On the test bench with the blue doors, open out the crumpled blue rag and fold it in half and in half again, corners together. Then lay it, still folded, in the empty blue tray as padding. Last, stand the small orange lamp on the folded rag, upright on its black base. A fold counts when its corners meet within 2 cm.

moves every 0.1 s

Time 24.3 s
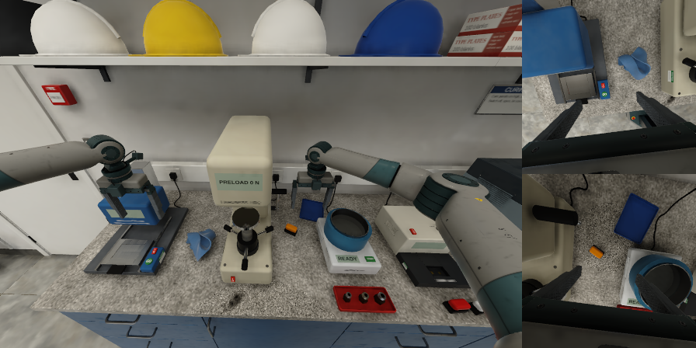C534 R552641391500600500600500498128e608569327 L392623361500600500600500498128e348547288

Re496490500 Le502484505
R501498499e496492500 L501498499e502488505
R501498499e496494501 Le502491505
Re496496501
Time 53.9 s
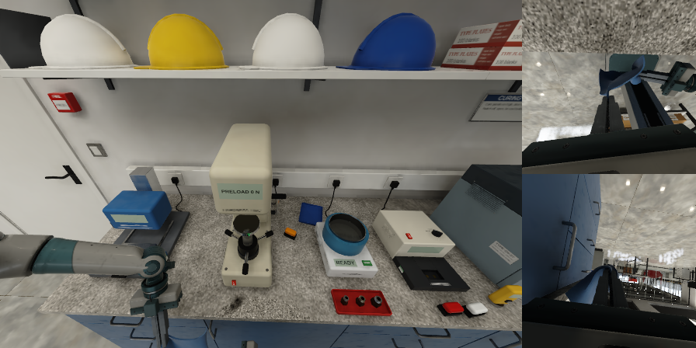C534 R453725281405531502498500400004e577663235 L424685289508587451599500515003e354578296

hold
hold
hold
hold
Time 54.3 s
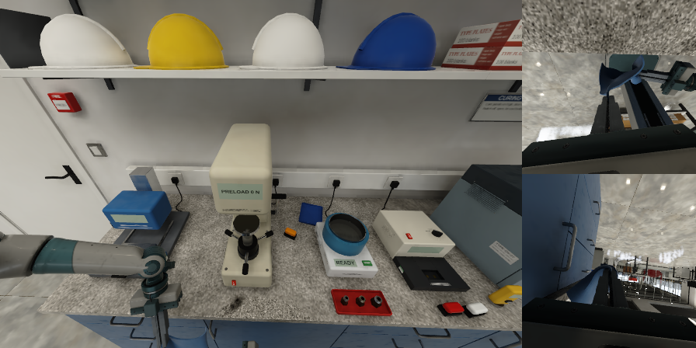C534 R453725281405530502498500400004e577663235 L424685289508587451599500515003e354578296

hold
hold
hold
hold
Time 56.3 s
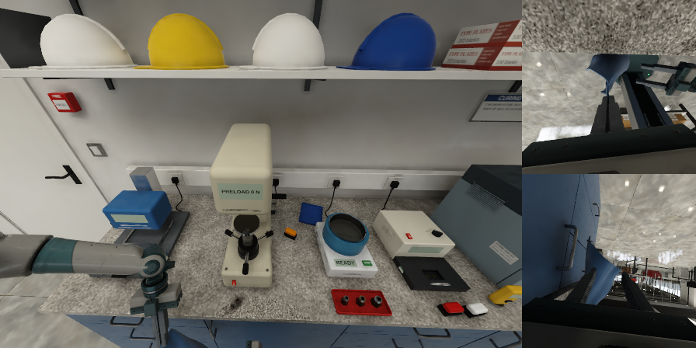C534 R459724280405532502498500400060e582662234 L424685289508587451599500515003e354578296

R541484499514496501500
R536482500524493502500
R532480501533490503500
R530479502538489503500
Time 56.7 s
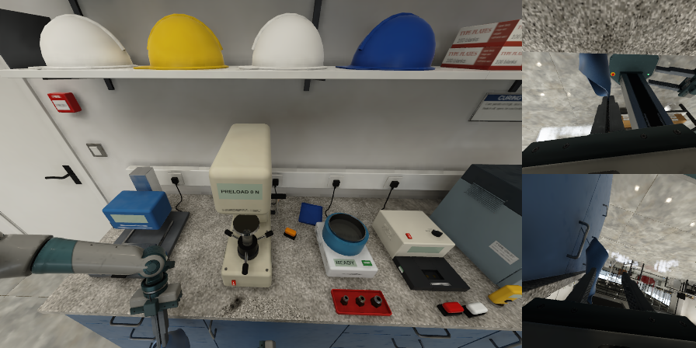C534 R470719281405530503504521402060e592659230 L424685289508587451599500515003e354578296

R524482501533490503500
R516488501
hold
hold
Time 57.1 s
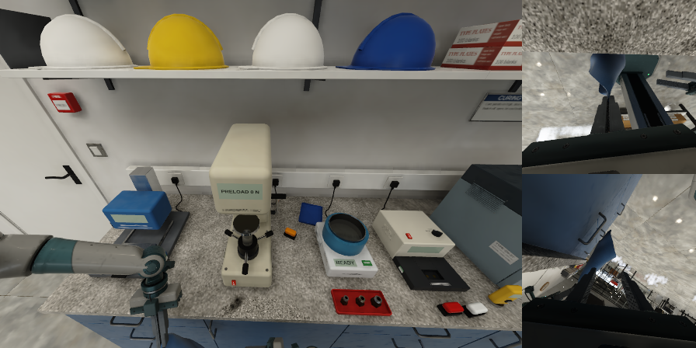C534 R476715281404527502511547412060e596658227 L424685289508587451599500515003e354578296

hold
hold
hold
hold
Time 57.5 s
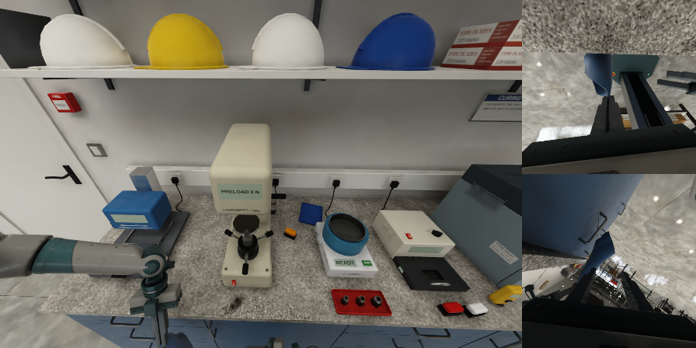C534 R477715281404527502511548413060e596658227 L424685289508587451599500515003e354578296

hold
hold
hold
hold
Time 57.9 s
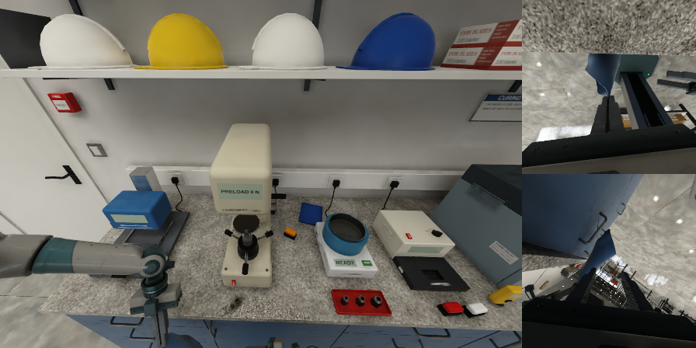C534 R476715281404527502511547413060e596658227 L424685289508587451599500515003e354578296

hold
hold
hold
hold
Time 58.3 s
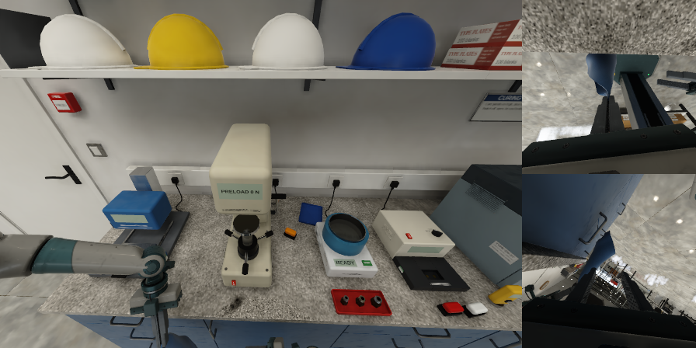C534 R476715281404527502511547413060e596658227 L424685289508587451599500515003e354578296

hold
hold
hold
hold
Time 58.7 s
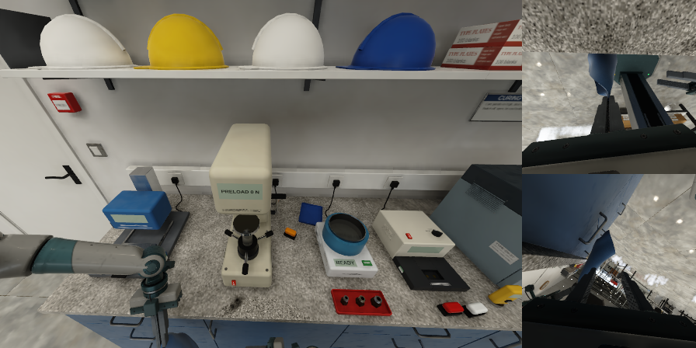C534 R476715281404527502511547413060e596658227 L424685289508587451599500515003e354578296

hold
hold
hold
hold
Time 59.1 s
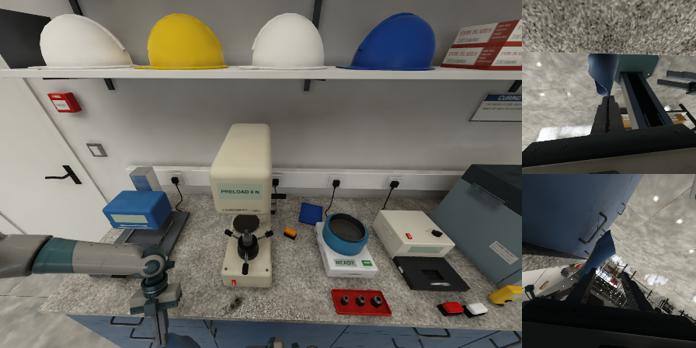C534 R476715281404527502511547413060e596658227 L424685289508587451599500515003e354578296

hold
hold
hold
hold
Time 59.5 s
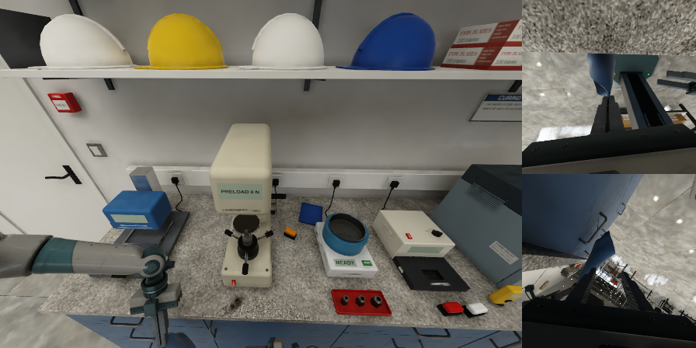C534 R476715281404527502511547413060e596658227 L424685289508587451599500515003e354578296

hold
hold
hold
hold
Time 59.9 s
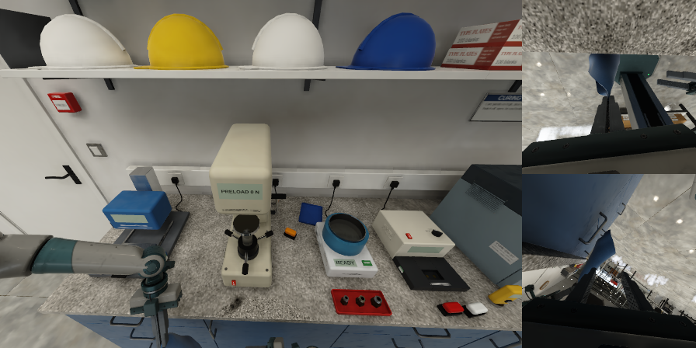C534 R476715281404527502511547413060e596658227 L424685289508587451599500515003e354578296

hold
hold
hold
hold
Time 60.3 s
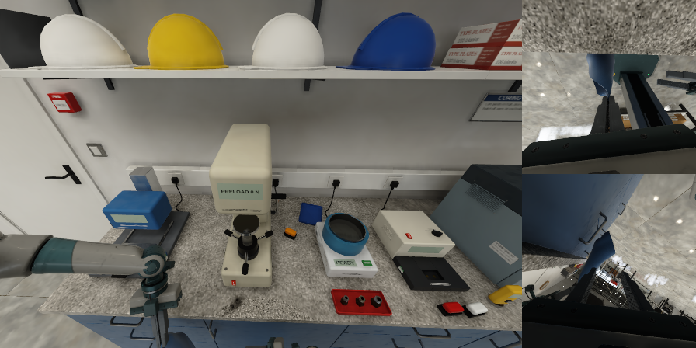C534 R476715281404527502511547413060e596658227 L424685289508587451599500515003e354578296

hold
hold
hold
hold
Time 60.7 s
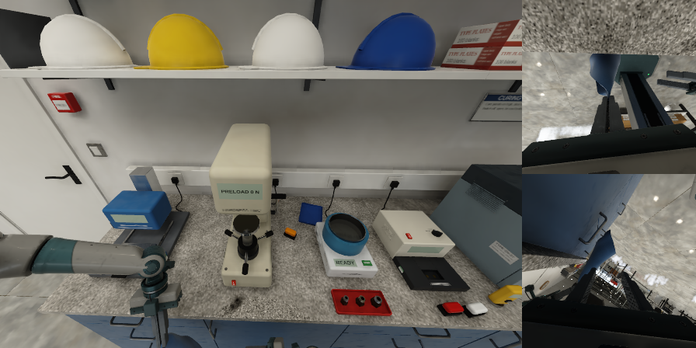C534 R476715281404527502511547413060e596658227 L424685289508587451599500515003e354578296

hold
hold
hold
hold
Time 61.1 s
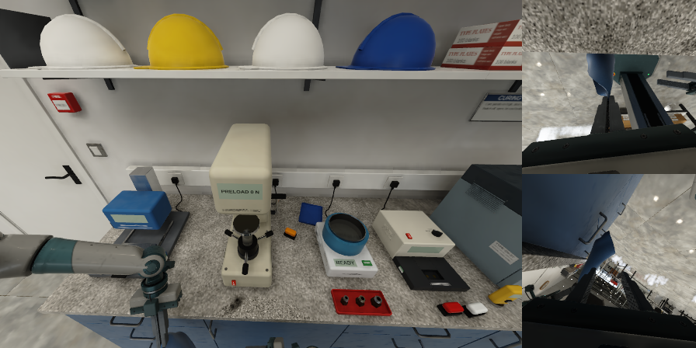C534 R476715281404527502511547413060e596658227 L424685289508587451599500515003e354578296

hold
hold
hold
hold
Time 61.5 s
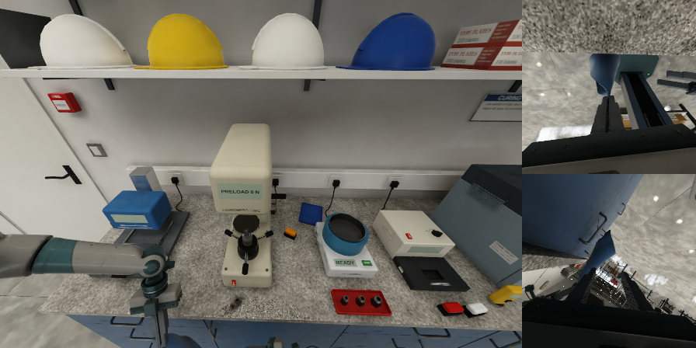C534 R476715281404527502511547413060e596658227 L424685289508587451599500515003e354578296

hold
hold
hold
hold
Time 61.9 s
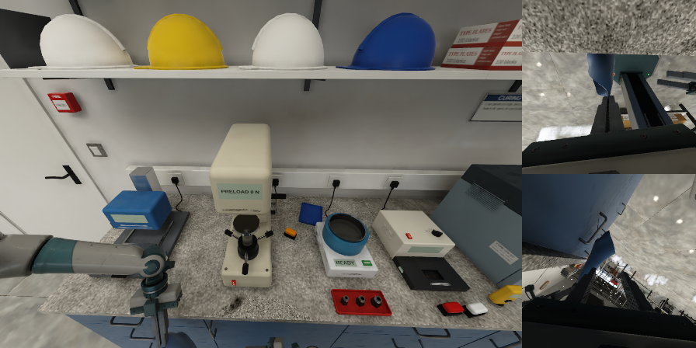C534 R476715281404527502511547413060e596658227 L424685289508587451599500515003e354578296

hold
hold
hold
hold
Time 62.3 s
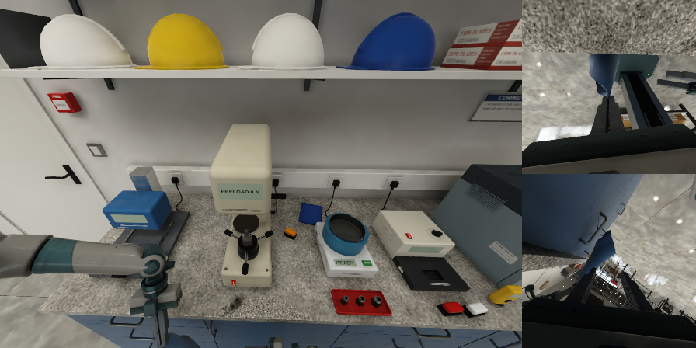C534 R476715281404527502511547413060e596658227 L424685289508587451599500515003e354578296

hold
hold
hold
hold
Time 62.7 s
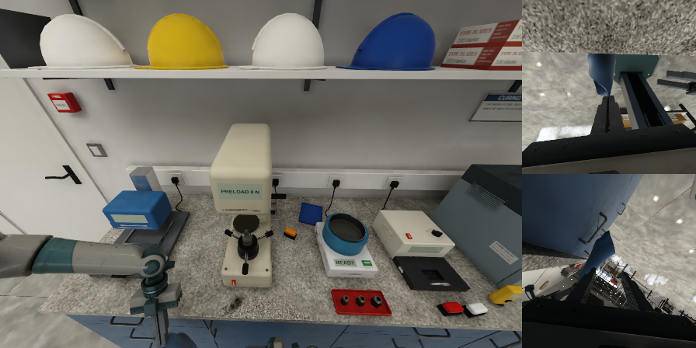C534 R476715281404527502511547413060e596658227 L424685289508587451599500515003e354578296

hold
L501501500497490503500
L501503500495479505500
L501504501492471507500
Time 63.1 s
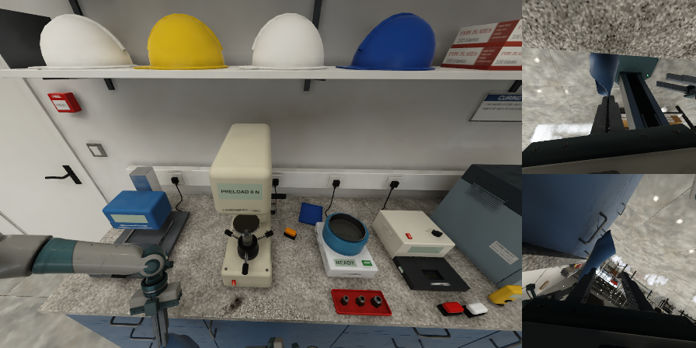C534 R476715281404527502511547413060e596658227 L424685289509586450598502520003e354578296

L501504502492467508500
R500499499 L501504502491466509500
L501505502491466509500
L501505502491466509500e494501490
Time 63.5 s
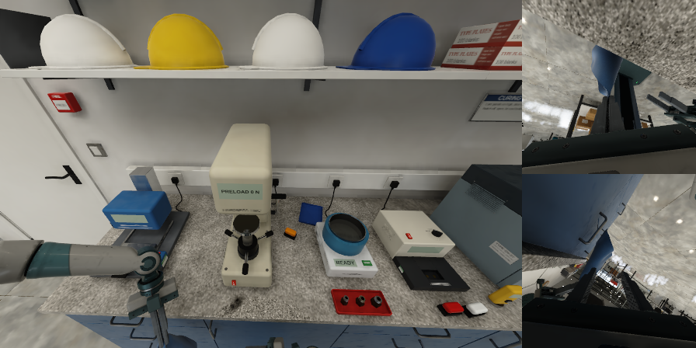C534 R476715281404527502511547413060e596658227 L424687290521582447582515555003e352579292

L501505503492466508500e493499489
L501505503492466508500
L501505504492466508500
L501505504491465509500
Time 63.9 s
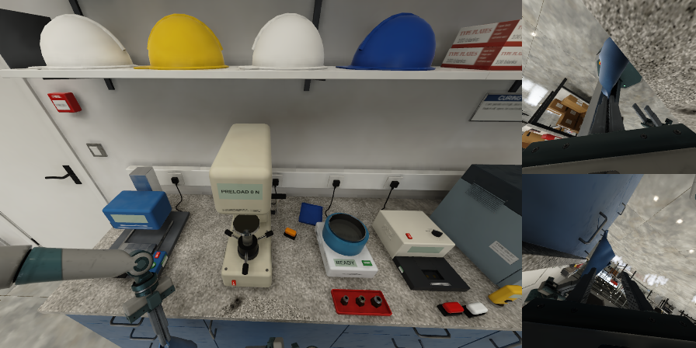C534 R476715281404527502511547413060e596658227 L424689291533580449555527579003e349579288

L502505506491466508500
L501506509492470508500
L501508513494475506500
L501511519496483504500
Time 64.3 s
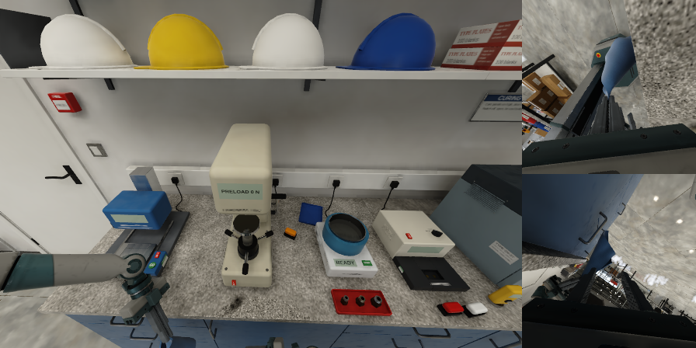C534 R476715281404527502511547413060e596658227 L424690293542578454527538589003e348580285

L501512526
L502510530
L502506531
L502503532e514504521
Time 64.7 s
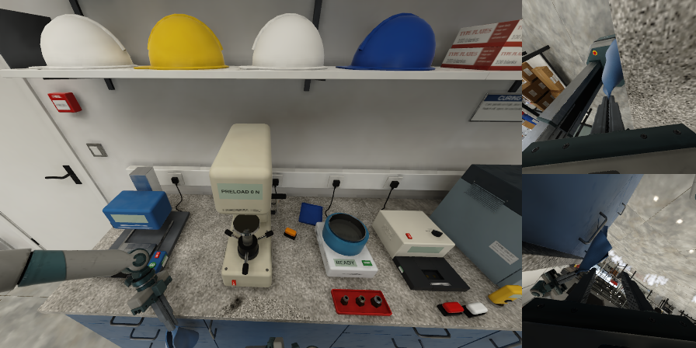C534 R476715281404527502511547413060e596658227 L424694302545578456516541590003e351583288

L502500532501500501500
L502499534
L502499535
L502500537
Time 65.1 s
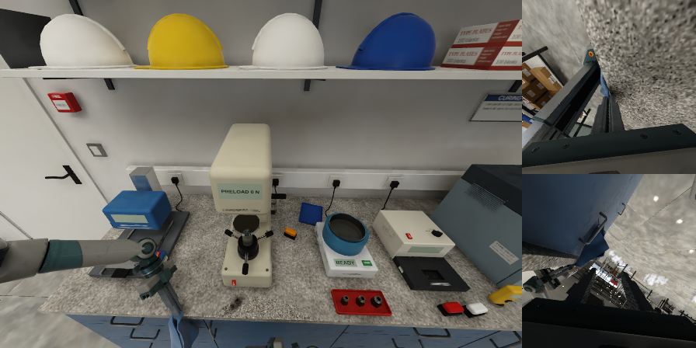C534 R476715281404527502511547413060e596658227 L424695313545578457516541590003e355584295

L502500535
L502501526
L501501515
hold
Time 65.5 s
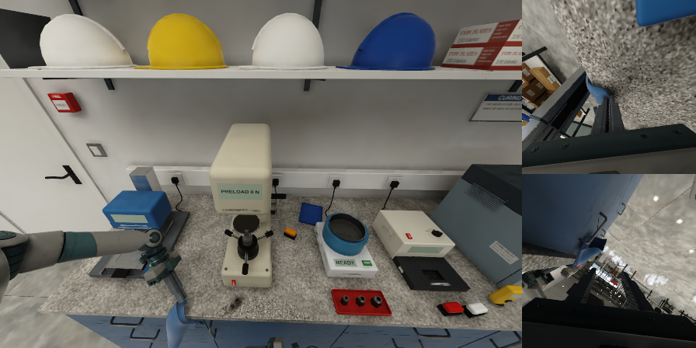C534 R476715281404527502511547413060e596658227 L425695322545578456516541590003e359585299

hold
hold
hold
hold
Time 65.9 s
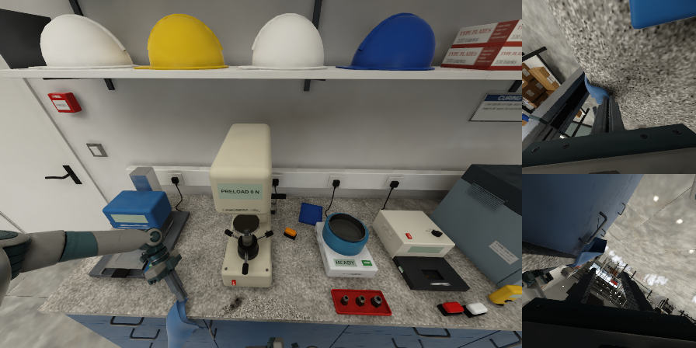C534 R476715281404527502511548413060e596658227 L425695323545578456516541590003e359585300

L501500499
hold
hold
hold
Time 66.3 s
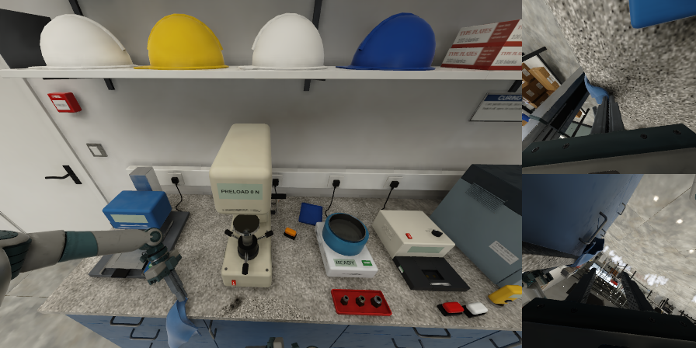C534 R476715281404527502511547413060e596658227 L425695323545578456516541590003e359585299

hold
hold
hold
hold
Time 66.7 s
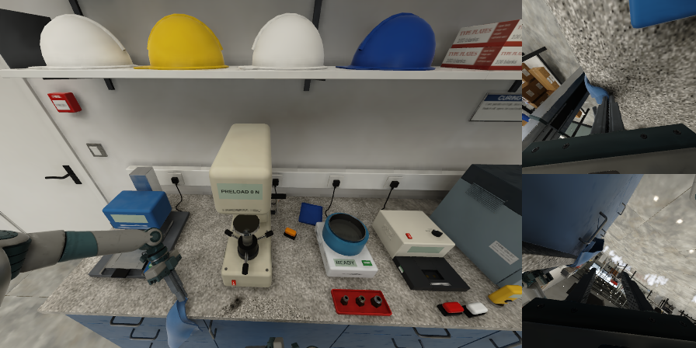C534 R476715281404527502511547413060e596658227 L425695323545578456516541590003e359585299

hold
hold
hold
hold
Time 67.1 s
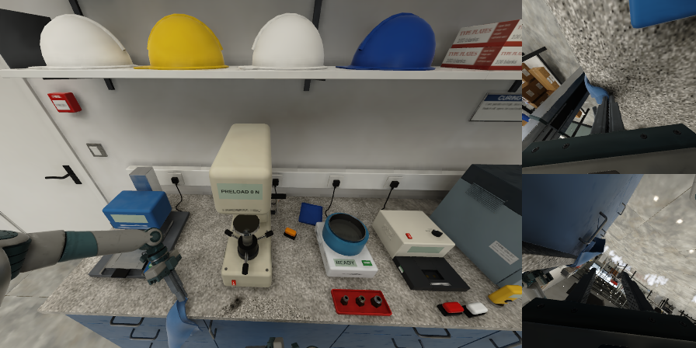C534 R476715281404527502511547413060e596658227 L425695323545578456516541590003e359585299

hold
hold
hold
hold
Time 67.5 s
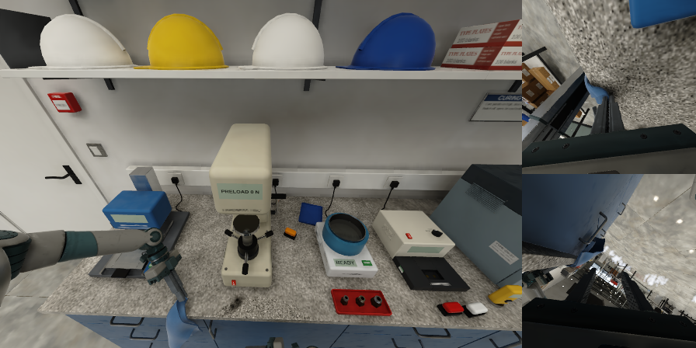C534 R476715281404527502511547413060e596658227 L425695323545578456516541590003e359585299

hold
hold
hold
hold
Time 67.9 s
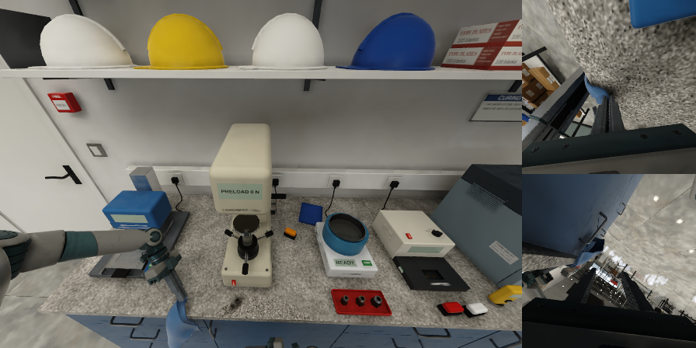C534 R476715281404527502511547413060e596658227 L425695323545578456516541590003e359585299

hold
hold
hold
hold
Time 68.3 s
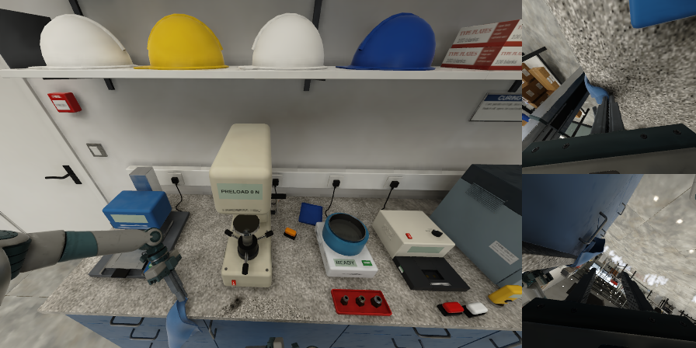C534 R476715281404527502511547413060e596658227 L425695323545578456516541590003e359585299

hold
hold
hold
hold
